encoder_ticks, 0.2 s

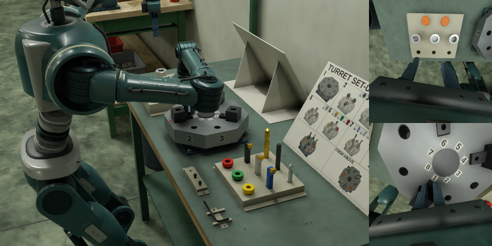R joints 79 18 -85 102 80 -93 36, 402 -10 108, 0 0 -100, 73 -68 0, 14. L joints 103 71 -82 106 100 -108 24, 405 360 282, 0 0 -100, -22 -98 0, 54. Torso joints 405. Base. Camera -49 -1307 798, 28 84 -47, 94 -34 -4
2945,2252,1076,3204,2956,989,2457,14,3225,2855,1115,3254,3189,814,2326,54,405,0,0,2048

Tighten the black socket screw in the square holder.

2955,2253,1064,3205,2964,999,2137,14,3226,2854,1115,3254,3189,814,2326,54,405,0,0,2048
